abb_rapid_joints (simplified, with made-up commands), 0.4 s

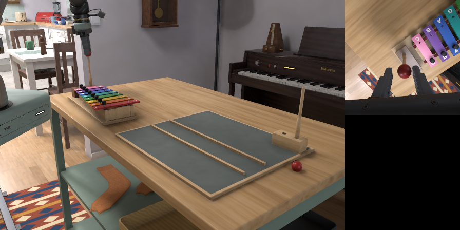R joints -80 32 12 91 -14 57 80, 68 562 1005, 9 3 -100, 31 -95 0, 36. Torso joints 531. Base. Camera 776 -671 1186, -24 91 -32, 97 26 0
MoveAbsJ [-80.4,31.8,12.3,90.8,-13.8,57.1,80.2], v10, fine, tool0;
g_MoveTo 36.0;
Set_torso [531.5];
Set_base [0.0,0.0,0.0];

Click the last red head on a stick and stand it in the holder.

MoveAbsJ [-75.2,25.2,11.3,97.2,-14.0,55.9,75.3], v200, fine, tool0;
